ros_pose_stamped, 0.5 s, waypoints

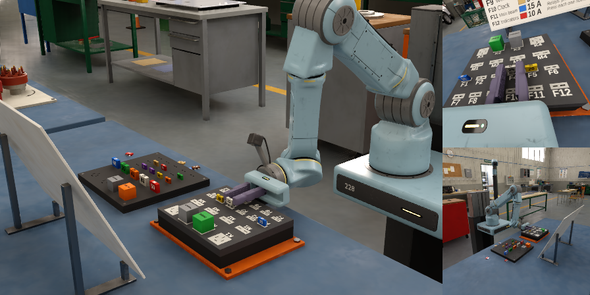R 591 -5 63, 100 1 -6, 1 -100 0, 18. Base. Camera 1204 792 537, -56 -75 -35, -80 60 -2
pose: {position: {x: 0.5914, y: -0.0053, z: 0.0630}, orientation: {x: -0.727, y: -0.002, z: -0.687, w: 0.004}}
gripper: {position: 0.0179}
base: {forward: 0.0000, left: 0.0000, turn_left: 0.000}

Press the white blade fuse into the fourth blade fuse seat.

pose: {position: {x: 0.5923, y: -0.0054, z: 0.0548}, orientation: {x: -0.730, y: -0.002, z: -0.683, w: 0.002}}
gripper: {position: 0.0000}
base: {forward: 0.0000, left: 0.0002, turn_left: 0.000}
